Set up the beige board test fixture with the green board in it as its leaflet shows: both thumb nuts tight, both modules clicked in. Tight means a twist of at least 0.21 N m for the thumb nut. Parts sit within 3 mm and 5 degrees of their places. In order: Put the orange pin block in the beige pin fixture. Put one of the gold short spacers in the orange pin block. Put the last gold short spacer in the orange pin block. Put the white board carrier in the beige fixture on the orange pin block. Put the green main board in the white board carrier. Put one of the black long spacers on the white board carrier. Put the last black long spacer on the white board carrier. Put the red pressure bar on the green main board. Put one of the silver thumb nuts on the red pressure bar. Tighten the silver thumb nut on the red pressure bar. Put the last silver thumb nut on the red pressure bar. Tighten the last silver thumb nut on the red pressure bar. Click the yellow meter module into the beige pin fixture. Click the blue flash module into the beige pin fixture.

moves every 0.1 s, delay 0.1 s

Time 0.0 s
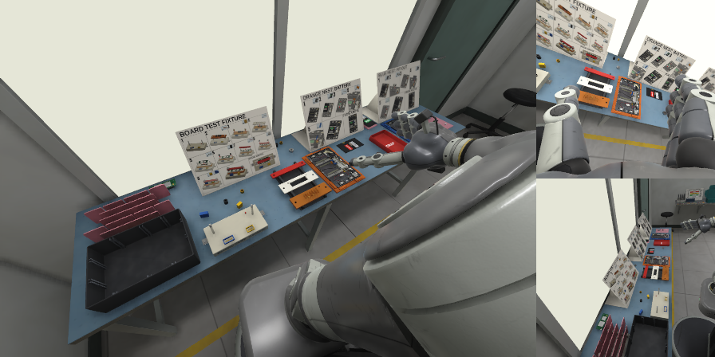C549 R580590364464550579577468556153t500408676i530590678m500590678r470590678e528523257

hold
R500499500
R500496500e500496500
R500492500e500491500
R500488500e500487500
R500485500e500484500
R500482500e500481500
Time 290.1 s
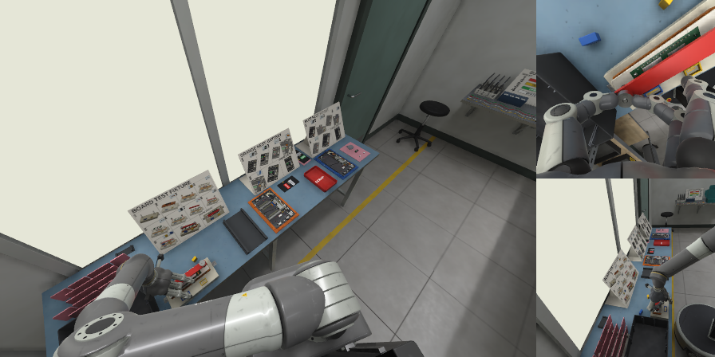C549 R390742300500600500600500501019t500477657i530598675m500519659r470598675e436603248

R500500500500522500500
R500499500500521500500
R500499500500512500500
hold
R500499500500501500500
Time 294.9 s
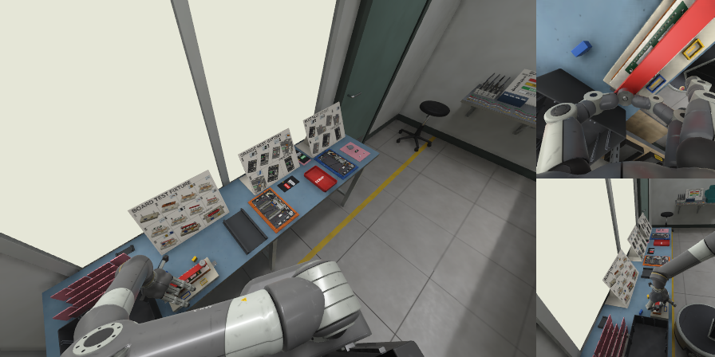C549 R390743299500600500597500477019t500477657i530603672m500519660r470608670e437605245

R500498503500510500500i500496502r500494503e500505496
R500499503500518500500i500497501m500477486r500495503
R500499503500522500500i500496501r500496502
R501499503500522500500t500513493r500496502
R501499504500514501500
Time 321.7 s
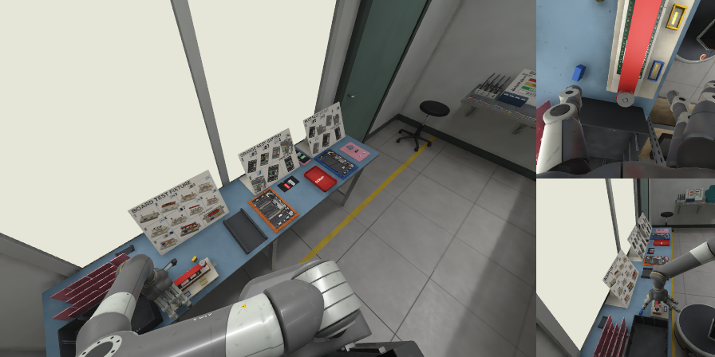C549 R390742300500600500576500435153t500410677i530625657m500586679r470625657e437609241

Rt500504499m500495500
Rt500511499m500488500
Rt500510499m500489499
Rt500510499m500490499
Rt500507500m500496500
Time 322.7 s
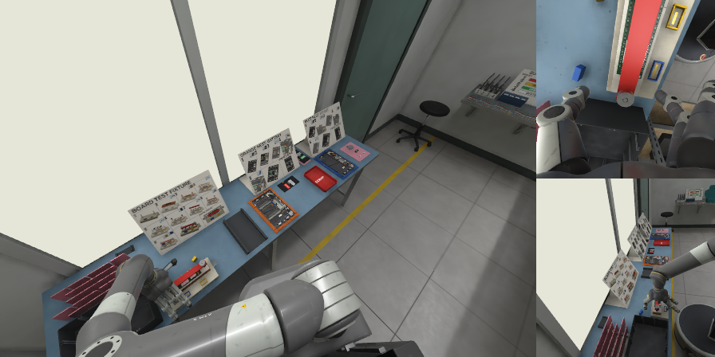C549 R390742300500600500576500435113t500426678i530623659m500562680r470623659e437609241

R501498501500499500500t500502499m500498499
R505491504500495502500t500512499
R509483508501490504500m500491500
R513476513502483506500t500511499m500488500
R516476517503477506500t500507500m500488500
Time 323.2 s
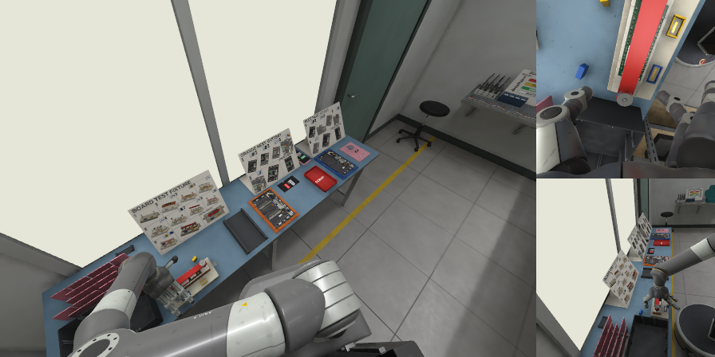C549 R392738302497600501581503441109t500433676i530624657m500565678r470621660e438603242

R515481521505474505500t500505500m500488500
R513487523506472504500t500506500m500488500e502476518
R511492524506470503500t500507500m500488500e501482520
R510497524507470502500t500509500m500488500
R509501524507470500500t500509500m500488500
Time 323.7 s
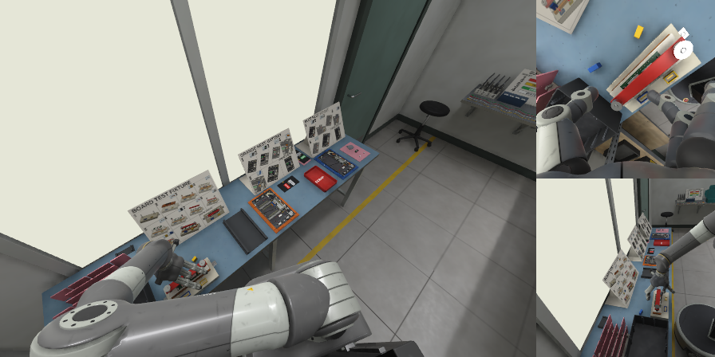C549 R399729313485599505598515490082t500442676i530625657m500546678r470621660e439587252

R507504524507470499500t500510500m500489500
R505506524508470499500t500512500m500495500
R505508523508470498500t500512500m500496500e496504519
R506511523508470497500t500512500e495509517
R505515522508471496500t500503500m500494499
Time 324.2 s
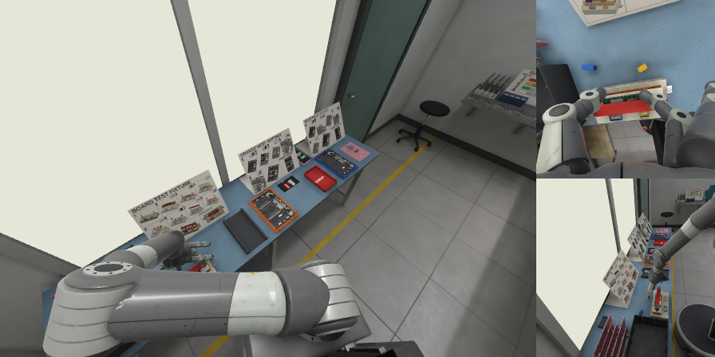C549 R402732327483598510587511548054t500456676i530625657m500533678r470621660e438585264

R504520521507473495500t500512497i500495504m500479494r500500499
R503522518506477496500t500502500i500501500m500499500r500503497
R503521511504486498500t500512498i500497503m500490497r500502498
R502517505502494499500t500500501i500502498m500511503r500503497
R501509502501498500500r500503497
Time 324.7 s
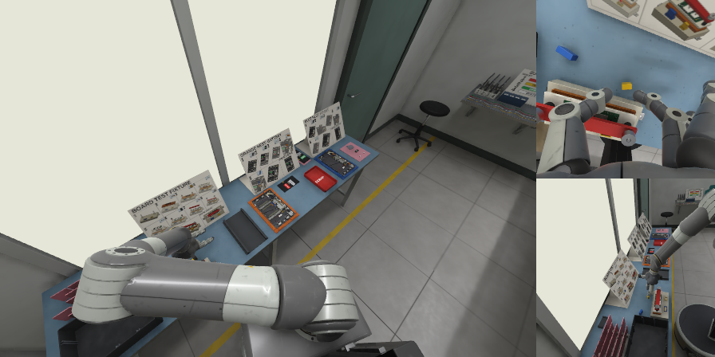C549 R405743337484598514557498582033t500467675i530623658m500523676r470619662e435594274

Rt500497501i500502498r500503497
Rr500503497
hold
Rr500505496
hold
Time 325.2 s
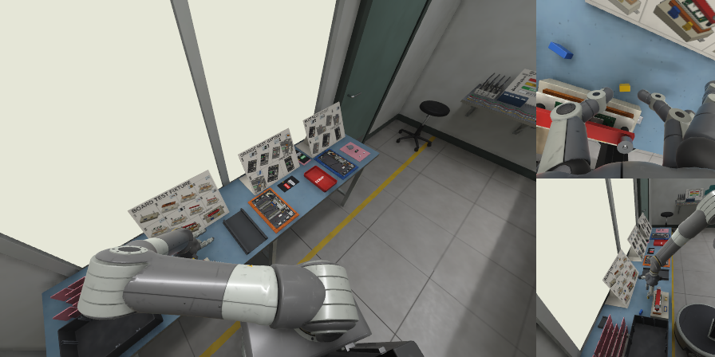C549 R405745338484598514555497583041t500467676i530625657m500531678r470616665e434596275

R500500500r500506495
Rr500505495
R500502500r500504496
R501512500500497500500r500505496
R502520500500495499500r500505496
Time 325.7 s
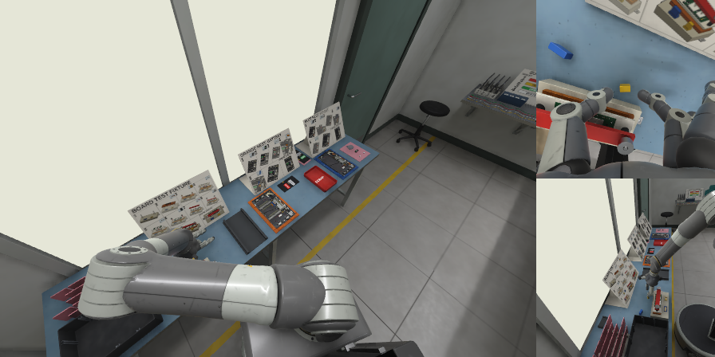C549 R404746338484598514555497584041t500467676i530625657m500531678r470620661e434596275

R501520501500496500500e497516503
R500516499
R501514499
R500512500
R500507501
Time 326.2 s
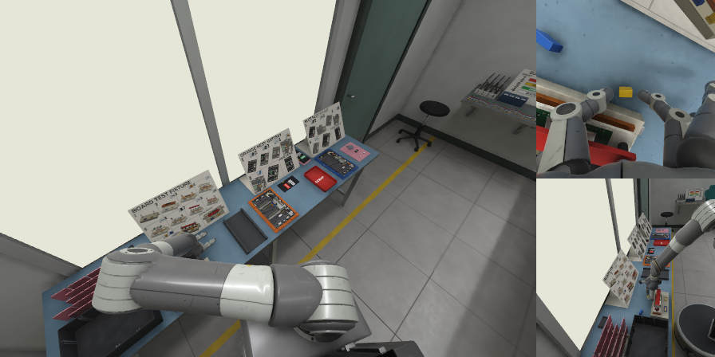C549 R405756337484598513550497586041t500467676i530625657m500531678r470623658e433604277

hold
hold
hold
hold
R501500500t500504500m500495500
R501501500500499500500t500511500m500488500
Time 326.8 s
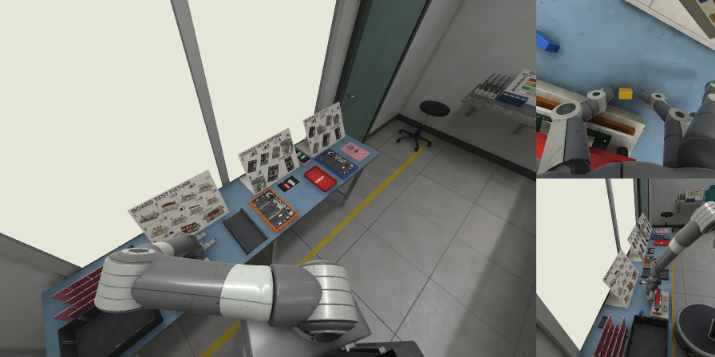C549 R405757338484598513550497586041t500467676i530625657m500531678r470623658e433606278

Rt500511500m500488500
Rt500512500m500489500
Rt500505500m500494500
Rt500504498i500499501m500491496r500501499
Rt500515493i500494505m500473487r500498502
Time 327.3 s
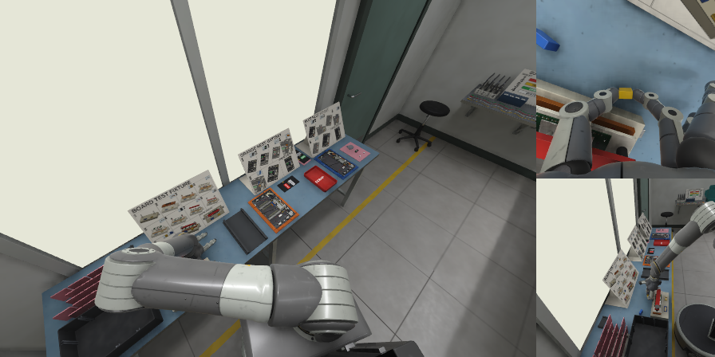C549 R405757338483598513550497587020t500477676i530625657m500521679r470623658e432606278

Rt500525487i500493506m500460477r500494505
Rt500529486i500492506m500458475r500491507
Rt500529486i500492506m500457474r500491507
Ri500492506r500494504
Ri500492505r500498502
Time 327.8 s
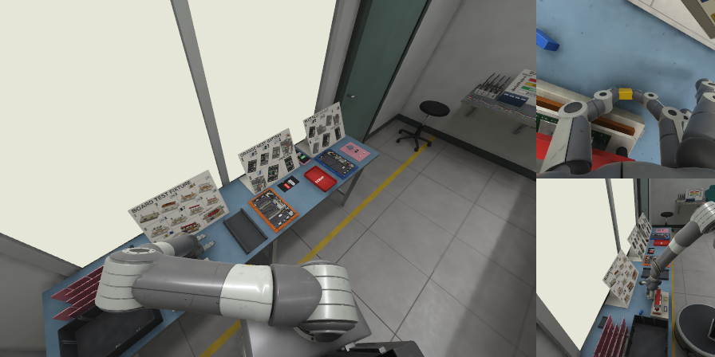C549 R405757338484598513550497587017t500478675i530614665m500519677r470610669e432606278

R500498500i500492505
R501488498500501501500i500492505r500501499
R502477497501502503500i500492505r500499501
R503468493501503507500i500492504r500496502e505472486
R504462487500505510500i500493504e506471475
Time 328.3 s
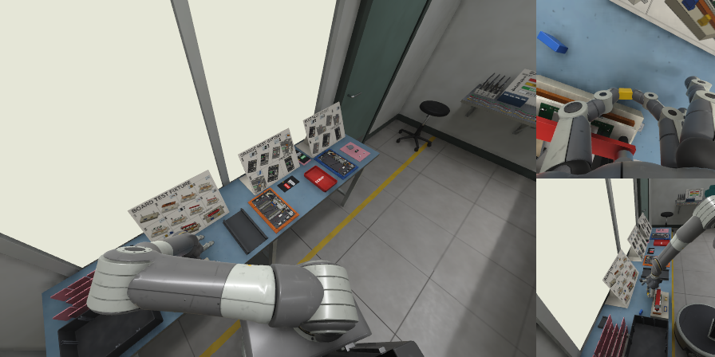C549 R406750337480597514552498586017t500478675i530602673m500519677r470608670e433601276

R508459481500508512500i500494503r500498501
R511459476500510513500r500496502
R517465470499511508500
R524476466497512501500
R527494465496511494500r500496502
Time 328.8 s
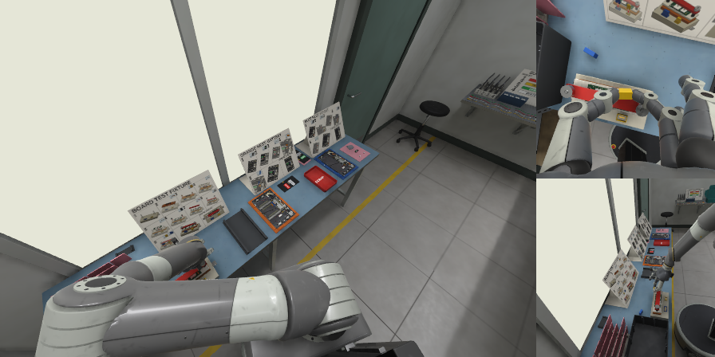C549 R412729324466592518565509575017t500478675i530595676m500519677r470601674e439584259

R527512466495508488500
R520526475497506487500
R512534486499505488500
R506531493500503491500
R502522497500502496500r500498500
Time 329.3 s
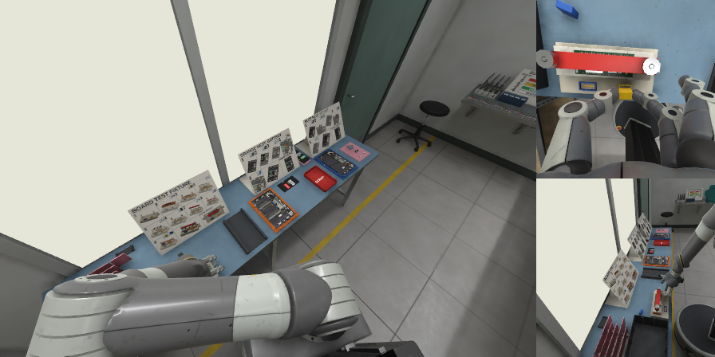C549 R423740311487597518576499565017t500478675i530595676m500519677r470598675e441580259

R502512498500501498500
Rr500498501
R500500500
hold
hold
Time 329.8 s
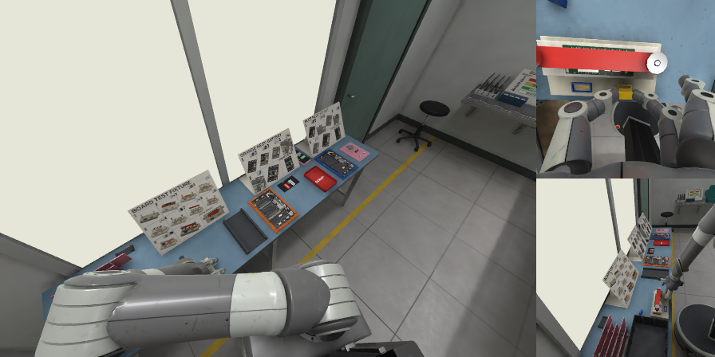C549 R424744310489598518577496564017t500478675i530595676m500519677r470596676e438585261

R500503500
R500507500
R500508500
R500506500500501501500
R500503500
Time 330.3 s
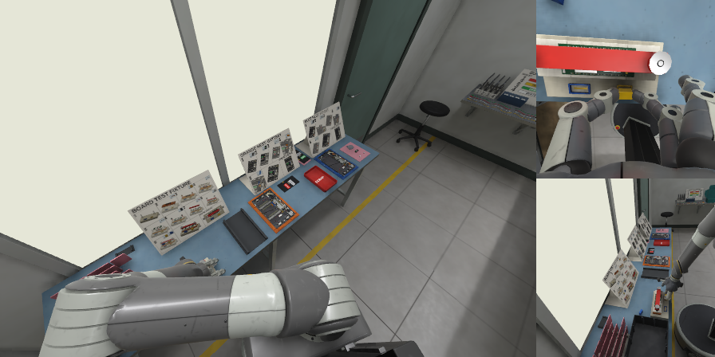C549 R424747310489598518577496564017t500478675i530595676m500519677r470595676e438587260

hold
R500500500
hold
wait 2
R500501500500500499500
R500502500
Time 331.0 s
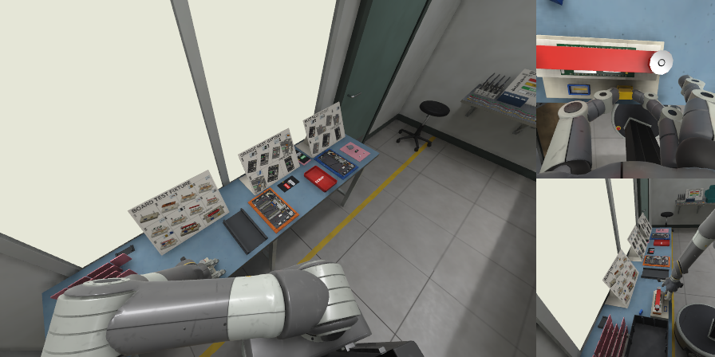C549 R424748310489598518577497563017t500478675i530595676m500519677r470595676e437589259

R500503500
R500504500
R500504500
R500505500
R500505500
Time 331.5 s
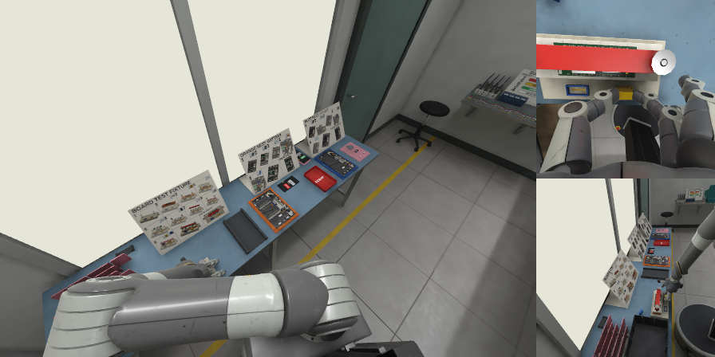C549 R424749310490598518577496563017t500479675i530595676m500519677r470595676e437590260

R500506500
R500506500
R500506500
hold
hold
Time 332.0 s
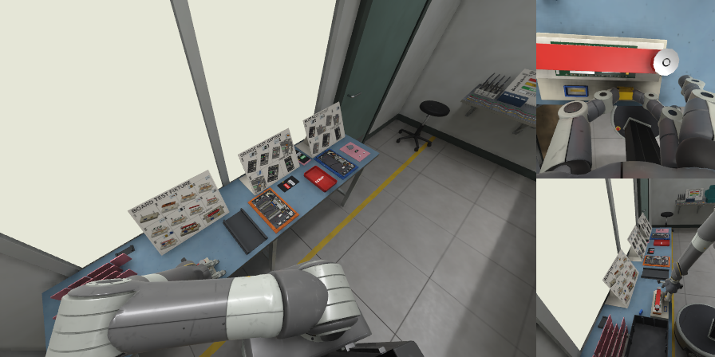C549 R424750310490598518577496563017t500479674i530595676m500519677r470595676e436591260

R500504501
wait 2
R500501501
R500499500
R500499500
R500498501
hold
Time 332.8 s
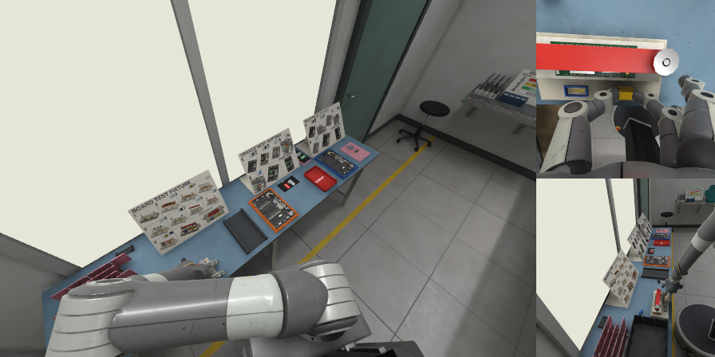C549 R424750310490598518577496563017t500479675i530595676m500519677r470595676e437591260

hold
hold
R500500500t500515495m500476490
R500501500t500501500m500499500
Rt500499500m500501500
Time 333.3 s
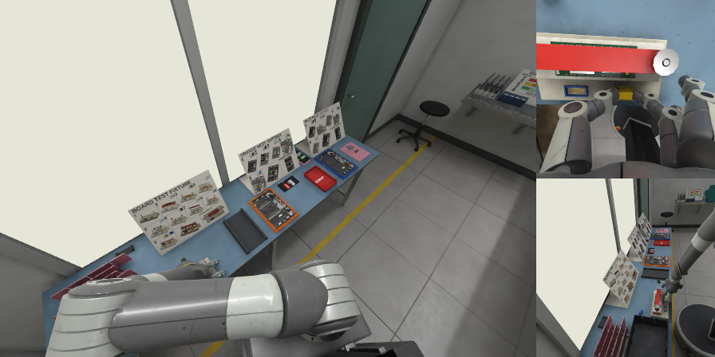C549 R424750310490598518577496563018t500478675i530595676m500519678r470595676e436591260

Rt500497500m500502500
Rt500496500m500502500
Rt500494500i500508496m500506500r500508496
Rt500494500i500517491m500507500r500517491
Rt500497501i500520488m500505500r500517490
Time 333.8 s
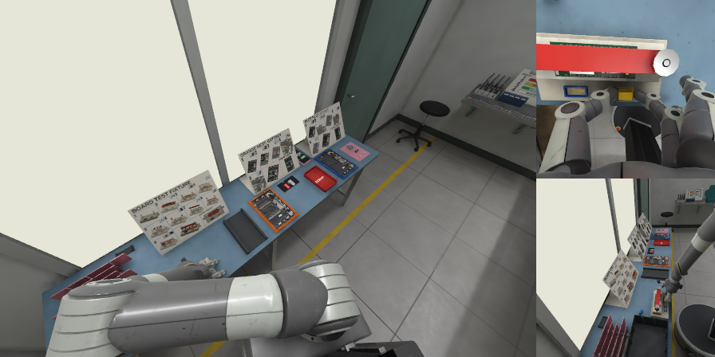C549 R424750310490598518577496563029t500473675i530599674m500525678r470600674e436591260

Ri500519487r500514491
Rt500499500
Ri500508493r500508494
Ri500504496r500505496e500503494
Ri500503497r500505496e500508484
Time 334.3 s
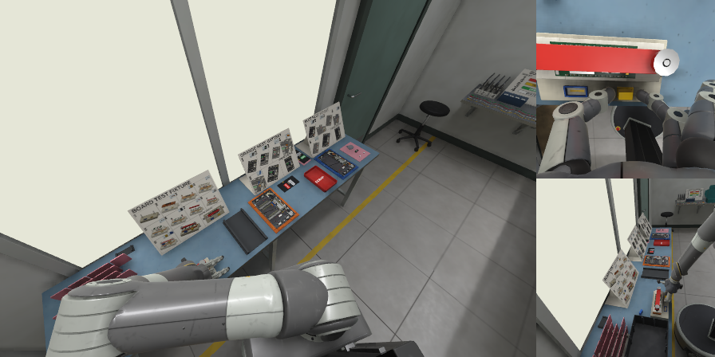C549 R424750310490598518577496563035t500470676i530621660m500528678r470617664e436591259

Ri500505496r500506495e501512476
Rr500506495e502515472
R500501500e503517470
Ri500501499e504520469
R500500500e506522467
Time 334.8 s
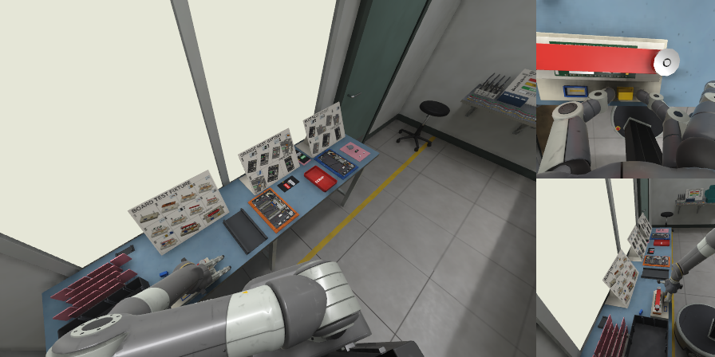C549 R424751310490598518577496563035t500470675i530625657m500528678r470624658e437598247

Re507524467
Re509527468
Re511530468
Re511527473
hold
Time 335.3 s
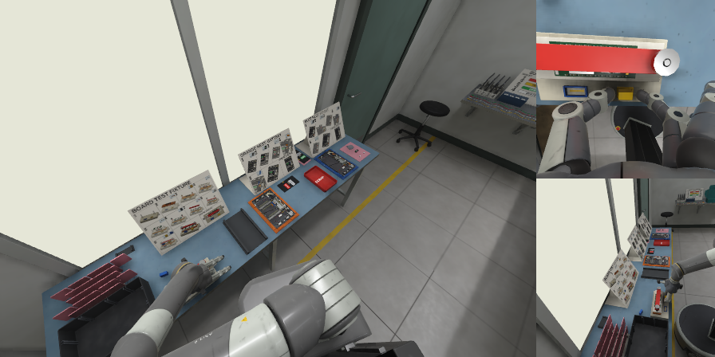C549 R424750310490598518577496563035t500470675i530625657m500528678r470625657e442612230

hold
hold
hold
hold
R500488500500499500500t500501500m500499500e498484504
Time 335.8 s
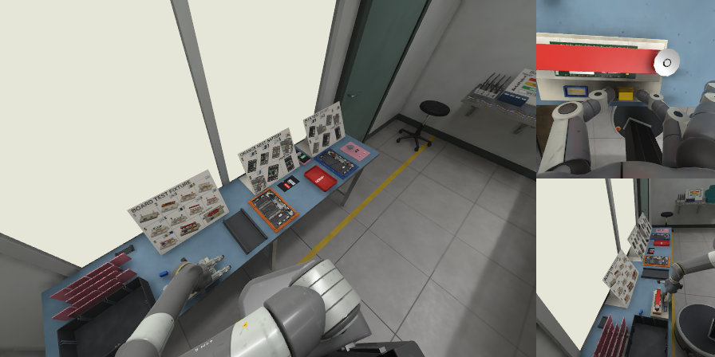C549 R424750310490598518577496563035t500470675i530625657m500528678r470625657e443614226

R498475499499498502500t500507499i500498502m500488497r500499501e498465510
R492467498499494506500t500502500i500500499m500497500r500500499e498453517
R486464498499489509500t500507498i500499501m500489497r500499501e500449522
R476466500500484510500t500517494i500496503m500476490r500496503e500456524
R467473504502480509500t500502500i500502498m500496499r500502498e500476516
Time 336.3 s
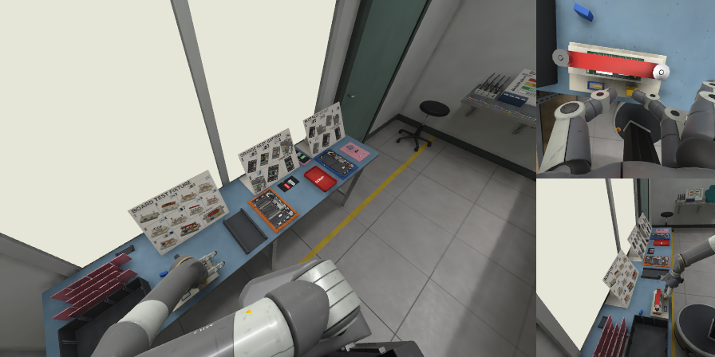C549 R418735309478596515568504573020t500475674i530622660m500518676r470622660e443596233

R458483510504477504500t500495502i500503497m500511504r500503497e497494513
R453493515505474499500e492504517
R453500516506472495500t500495502
R456505514506472493500
R460508510505474490500e489520518
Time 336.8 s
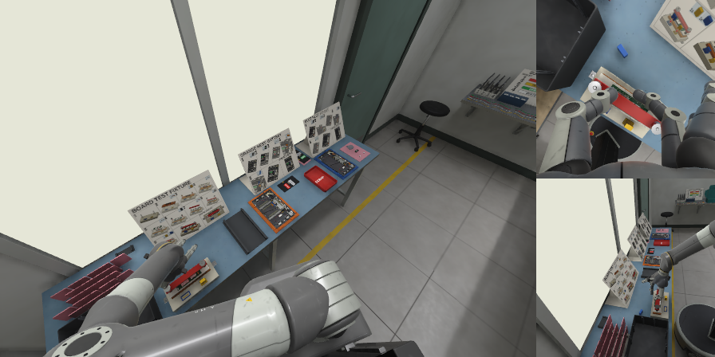C549 R394730315471595510525498597026t500474675i530624657m500523678r470624657e440592243

R465509507505477487500e490527511
R471509505505481485500e492532506
R476509504504484484500e493537505
R479510503504486484500
R481512502504487483500
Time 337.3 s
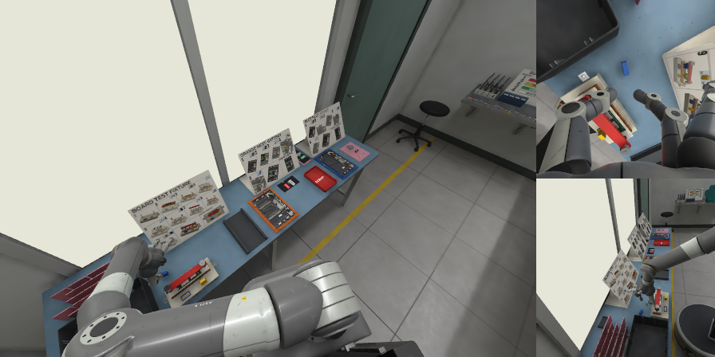C549 R377735319495599510484489598027t500474676i530624657m500524678r470625657e435608249

R483514501503489484500
R486515501502491486500
R491515501502494490500
R495516500501497494500
R497510500
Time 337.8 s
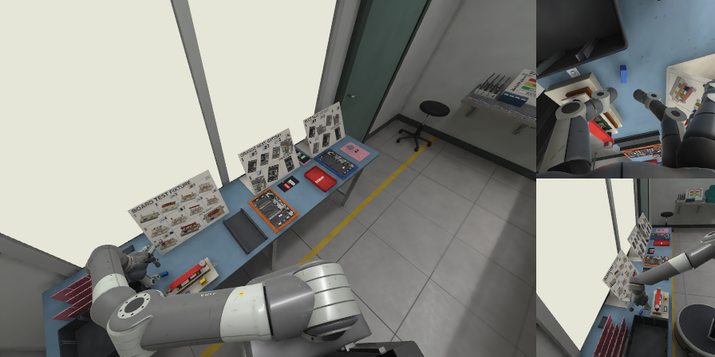C549 R371743319519597516465491593027t500474676i530624657m500524678r470625657e433630261

R499503500500499500500
hold
hold
hold
hold
